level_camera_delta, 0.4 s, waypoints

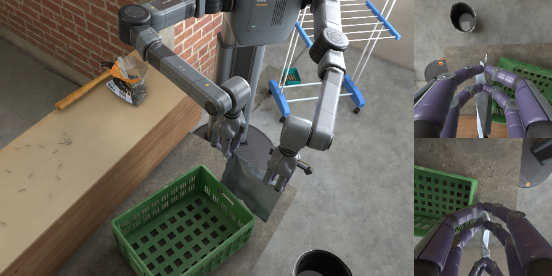R 137 1061 864, 0 100 0, 59 0 81, 0, tips 22 -5 177, 22 8 177, -22 9 178, -22 -9 178. L 307 1086 745, 0 100 1, -59 0 -81, 0, tips 22 11 175, 22 -8 174, -22 -7 174, -22 7 174. Camera 1354, 5 76 65, 100 -7 0

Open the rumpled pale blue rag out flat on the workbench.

R500499500500499500500t500515493i500476488m500475488r500525488 L501500500499500500500t500489495i500515493m500514494r500487493
